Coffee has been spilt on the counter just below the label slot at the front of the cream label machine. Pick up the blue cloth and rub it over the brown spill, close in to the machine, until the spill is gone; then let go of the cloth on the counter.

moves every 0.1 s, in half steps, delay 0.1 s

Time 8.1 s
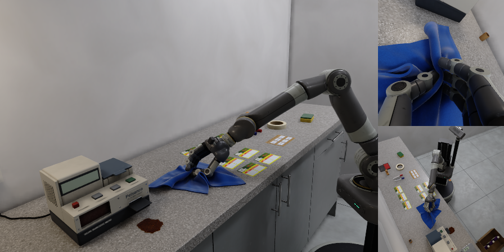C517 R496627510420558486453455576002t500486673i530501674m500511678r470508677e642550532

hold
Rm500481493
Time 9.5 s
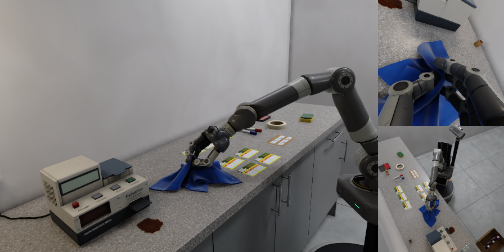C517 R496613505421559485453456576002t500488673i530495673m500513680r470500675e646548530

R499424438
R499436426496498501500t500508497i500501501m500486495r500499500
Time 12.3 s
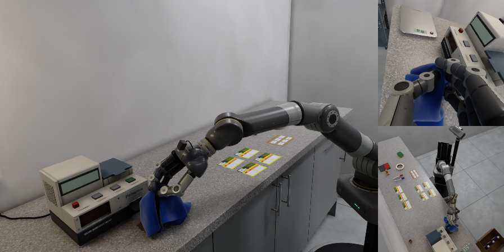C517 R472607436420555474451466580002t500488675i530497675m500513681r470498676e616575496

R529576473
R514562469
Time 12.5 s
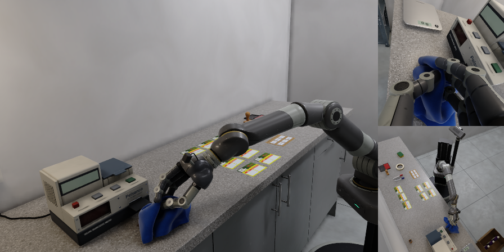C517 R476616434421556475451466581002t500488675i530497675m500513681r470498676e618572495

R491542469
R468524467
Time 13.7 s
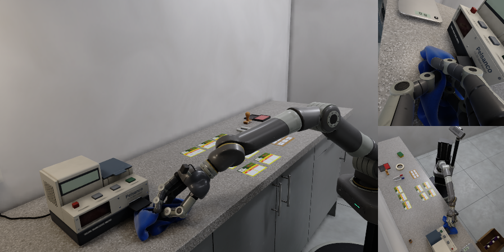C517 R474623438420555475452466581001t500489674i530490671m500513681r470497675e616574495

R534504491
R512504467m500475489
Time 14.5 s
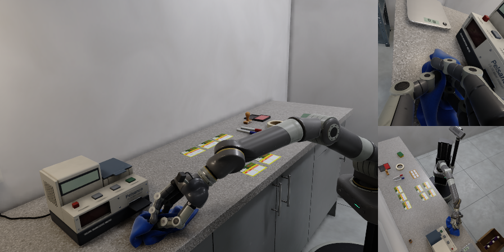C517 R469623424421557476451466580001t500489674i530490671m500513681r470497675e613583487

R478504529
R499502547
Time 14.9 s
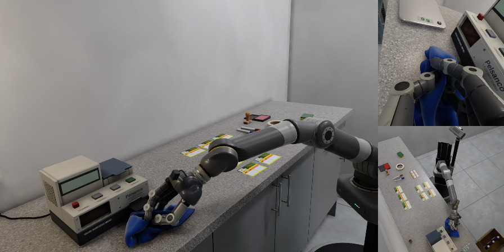C517 R467623431421556476451466581001t500489674i530490671m500513681r470496675e609587489

R552502547
R553502535t500521489i500501501m500477490r500494497e546436530
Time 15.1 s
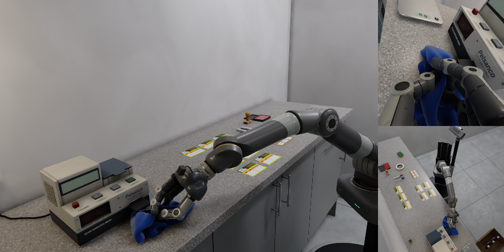C517 R470623435420555475451466581001t500489674i530490671m500513681r470496675e614577494

R545502511t500523487i500500501m500475489r500493496
R527504484
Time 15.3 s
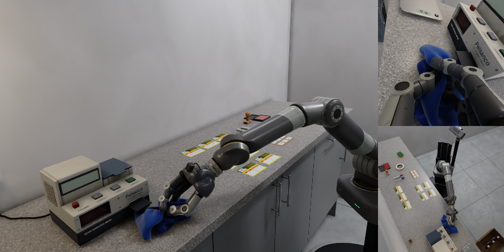C517 R477623440420555475452466581001t500489674i530490672m500513681r470496675e620570497

R505504457i500499499
R481502445
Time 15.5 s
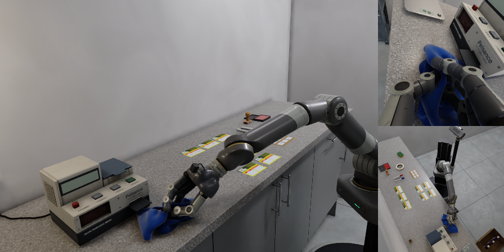C517 R479623437421556475451466581001t500489674i530490672m500513681r470496675e622568497

R460504441
R447502446
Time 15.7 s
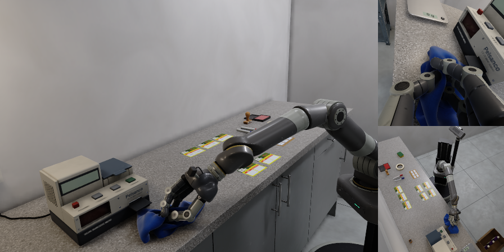C517 R478623432421556475451466581001t500489674i530489671m500513681r470496675e620571493

R443502461
R450502485
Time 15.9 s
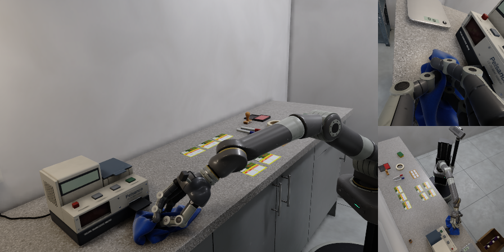C517 R471623425421557476451466580001t500489674i530489671m500513681r470496675e614580489

R466502515
R486500534
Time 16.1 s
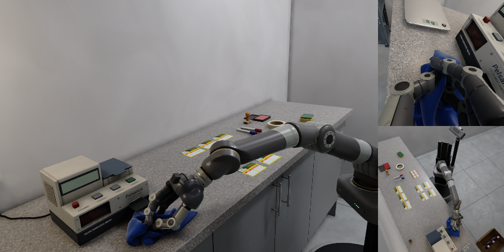C517 R466623424421557476451466580001t500489674i530489671m500513681r470496675e609589486

R509500548
R528500558
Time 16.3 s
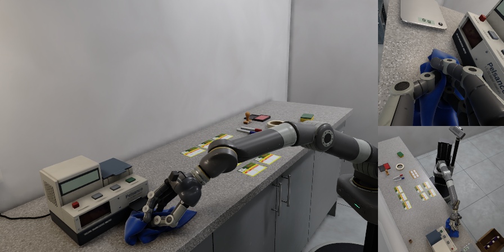C517 R466623429421556476451466581001t500489674i530489671m500513681r470496675e609589488

R546498564
R558498567t500519491i500503502m500478491r500495498
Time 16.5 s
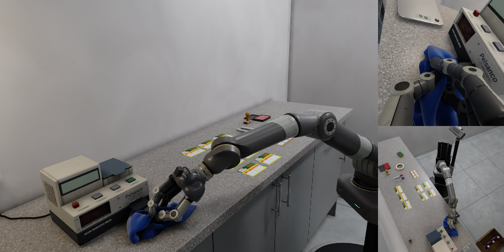C517 R468623433421556476451466581001t500489674i530489671m500513681r470496675e612580493

R562490566t500513493i500505503m500481492r500498499
R560484567499502499500t500510496i500507504m500483494r500499500
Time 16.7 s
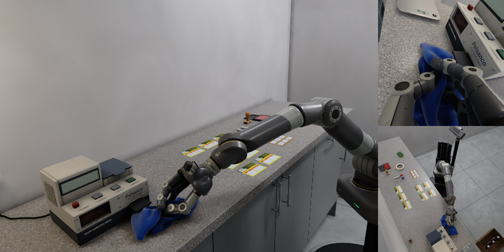C517 R476622443420555475452466581001t500489674i530490672m500513681r470496675e619570498

R559474566496504496500t500513494i500504502m500481493r500498499
R558464564493504496500t500516492i500501500m500480492r500497498
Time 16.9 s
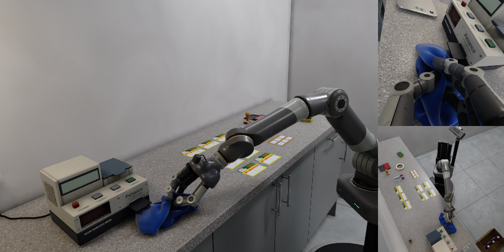C517 R481621448420555475452467581001t500488674i530493673m500513681r470496675e626562502

R552456564490506496500t500519490i500497498m500478490r500495497
R543454567489508495500t500522489i500495498m500476490r500493497
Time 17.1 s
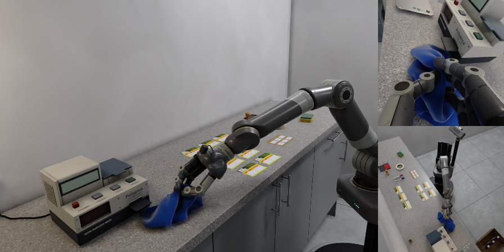C517 R489616457420555475454470584001t500488675i530494674m500513681r470496675e632556508

R529456573489506495500t500524487i500495498m500475489r500492496
R518460582490506496500
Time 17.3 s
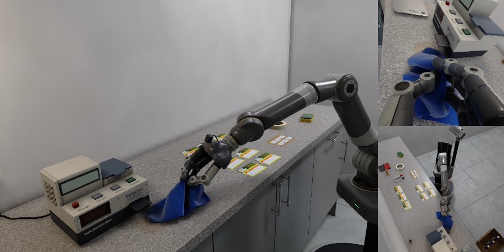C517 R494611465420554475456475586001t500489674i530492673m500513681r470496675e639552513

R511462586491506497500e524486562
R508466583491504497500e518492559
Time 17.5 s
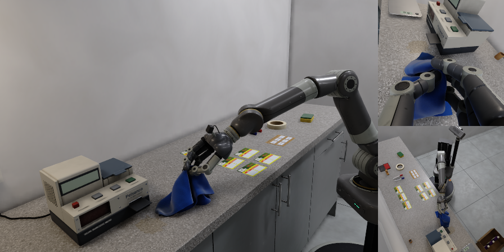C517 R495607474420554475458478588000t500489674i530490672m500513681r470496675e642549519

R501472574494502497500
R498480554496502499500
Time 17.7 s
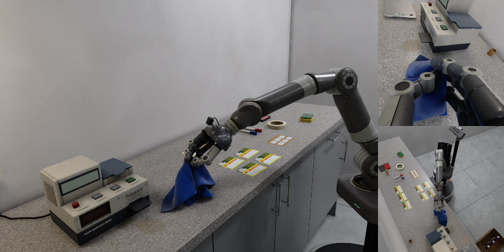C517 R496604481420554475459480589000t500489674i530489672m500513681r470496675e645548525

R499488530
R500494511499500499500
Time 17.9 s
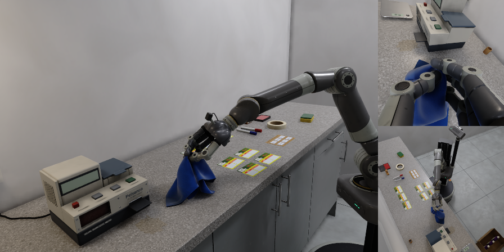C517 R496601488420554475460482590000t500489674i530489672m500513681r470496675e646548528

hold
hold
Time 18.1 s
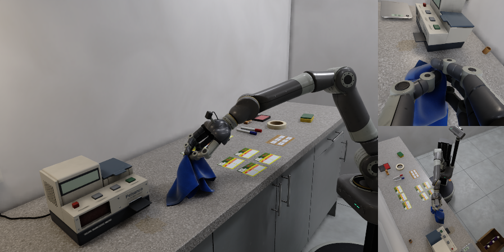C517 R496601489420554475460482590000t500489674i530489672m500513681r470496675e646548529

hold
hold
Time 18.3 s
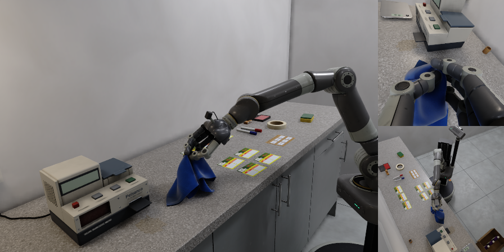C517 R496601489420554475460482590000t500489674i530489672m500513681r470496675e646548529

hold
hold
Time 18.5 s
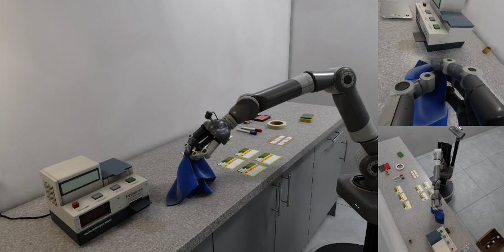C517 R496601489420554475460482590000t500489674i530489672m500513681r470496675e646548529

R503528503499502499500
R506558506500504497500
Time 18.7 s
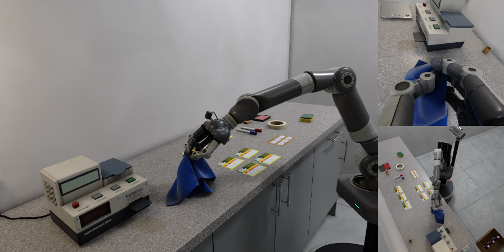C517 R496601489420554475460482590000t500489674i530489672m500513681r470496675e646548529

R506568506501506496500
R506564503501506496500
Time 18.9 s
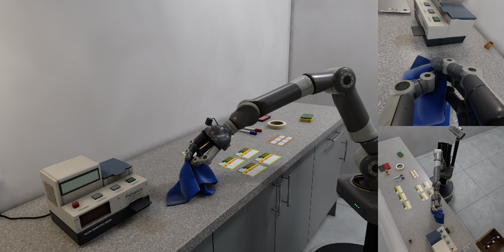C517 R496609490420556476461483591000t500489674i530489672m500513681r470496675e645548529

R504554504t500521488i500501500m500476489r500493496
R503542506500504497500t500518490i500503501m500478490r500495497
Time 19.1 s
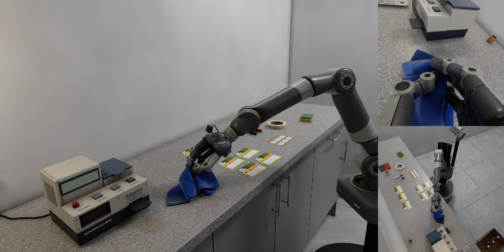C517 R497616490421557478463483591000t500489674i530489672m500513681r470496675e644548527

R503520503t500511494i500510503m500485493r500502499
Rt500497499i500523506m500499496r500516502
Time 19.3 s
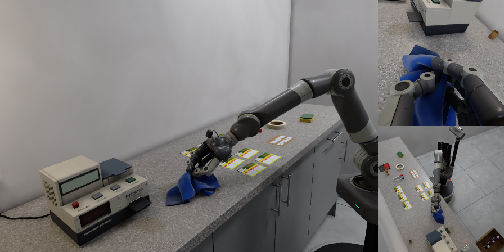C517 R497620491421557479464483592001t500489674i530491672m500513681r470497675e643549527

R501500501t500487502i500530506m500509497r500522503
Rt500484502i500524504m500510497r500521503
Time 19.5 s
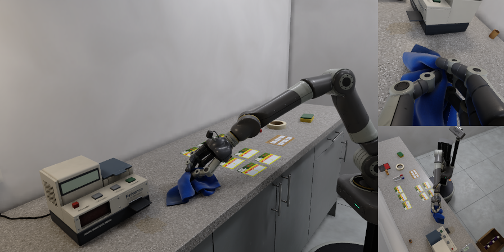C517 R497620491421557479464483592003t500489673i530503676m500515680r470502675e644549526

Rt500484502i500515501m500510498r500522502
Rt500492501m500505500r500511501
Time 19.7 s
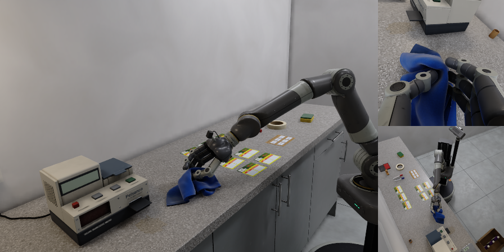C517 R497620491421558479464483592019t500479675i530519678m500521678r470517678e644549526

Rt500498500m500501500r500504500
Rt500496500i500506500m500504501r500503500
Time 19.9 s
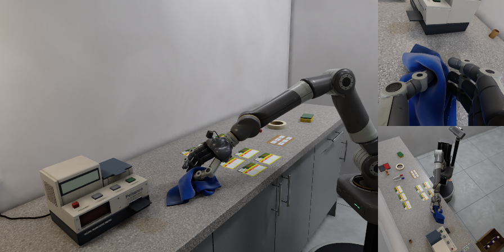C517 R497620491421558479464483592028t500473676i530522678m500524678r470525678e644549526

R500496500t500489500i500513500m500512500r500511500
R500490500t500496500i500505500m500505500r500504500
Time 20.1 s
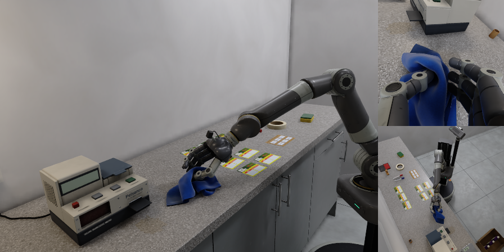C517 R497620491421558479464483592030t500472676i530525678m500525678r470526678e644549526

R504474501t500490500i500510500m500510500r500510500
R510460501t500496500i500503500m500503500r500503500
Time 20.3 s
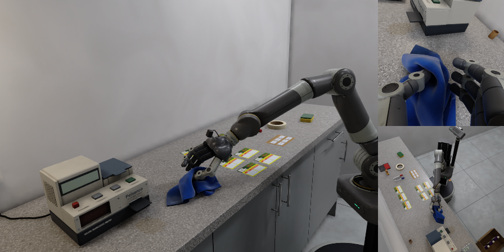C517 R498618491421558479464483592041t500467676i530531678m500531678r470531678e644549526

R518442504t500488500i500511500m500511500r500511500
R524430507t500496500i500503500m500503500r500503500
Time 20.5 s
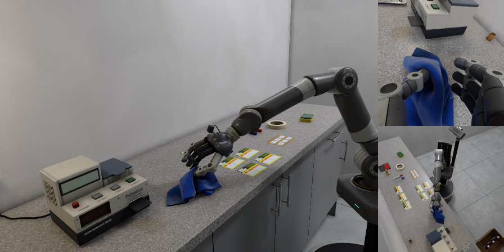C517 R498614491421557479464483592047t500464676i530534678m500534678r470534678e646548526

R533426509497504500500t500490500i500510500m500510500r500510500
R537428508494506500500t500497500i500503500m500503500r500503500
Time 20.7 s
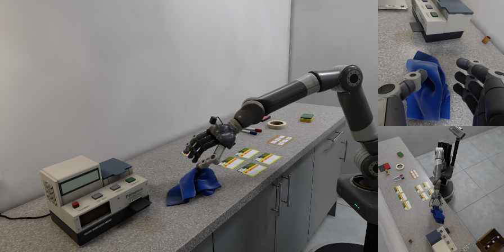C517 R501607492421557479464483592056t500459676i530538678m500539678r470539678e650546526

R541432512491510497500t500489500i500511500m500511500r500511500
R544438512489512495500t500496500i500503500m500503500r500503500
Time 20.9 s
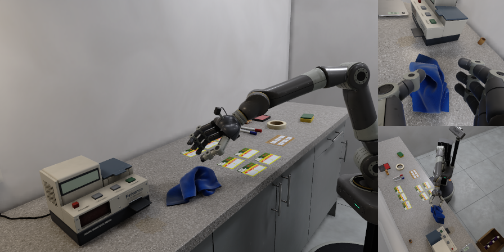C517 R506597493420557480467486593063t500456676i530542678m500542678r470542678e656543526

R540450508489510497500t500489500i500511500m500510500r500510500
R530466507491508497500t500484500i500516500m500515500r500515500
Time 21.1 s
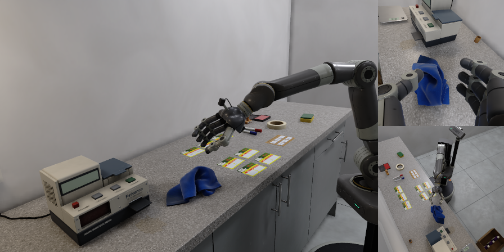C517 R511590494420557481471491595071t500452676i530546678m500546678r470546678e662542524

R516484504494506497500t500476500i500523500m500523500r500523500
R504494501499502499500t500473500i500526500m500523500r500527500
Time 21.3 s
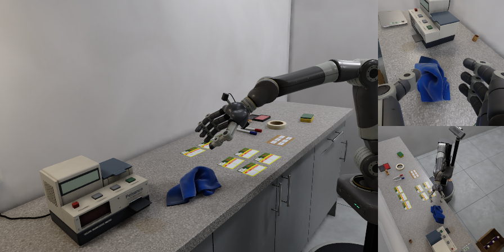C517 R514587495420557482474494596088t500444676i530556678m500555678r470555679e666541523

Rt500471499i500522500m500528499r500523500
Rt500478500i500523499m500523499r500523499
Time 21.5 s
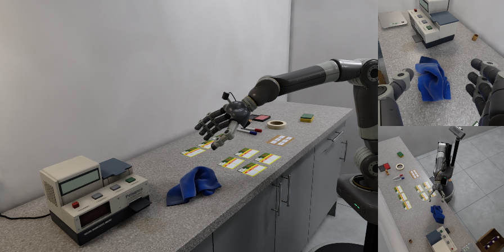C517 R514587495420557482474494597119t500428677i530572679m500570679r470572679e667540523

Rt500486500
Ri500508500m500507500
